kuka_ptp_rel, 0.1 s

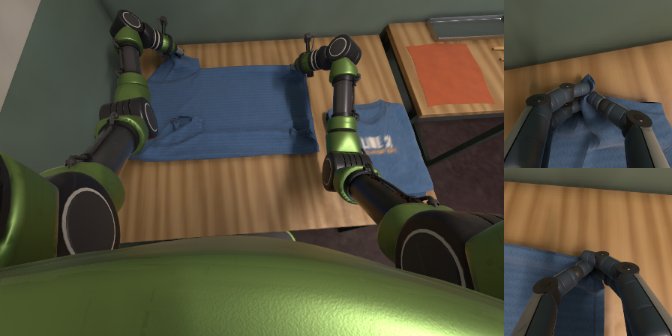R joints 0 28 77 44 -82 61, 759 -127 56, 64 9 -76, 26 -96 10, 0, tips 0 -1 144, 12 0 146, -12 9 147. L joints 18 45 48 43 -81 49, 809 369 38, 57 7 -82, -8 -99 -14, 0, tips 0 6 142, 12 -6 144, -12 -8 144. Torso joints 551. Base. Camera 90 5 730, 34 2 -94, 7 -100 0

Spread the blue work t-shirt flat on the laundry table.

L: PTP_REL {A1 0.10, A2 -1.54, A3 3.54, A4 0.09, A5 -0.83, A6 1.20}
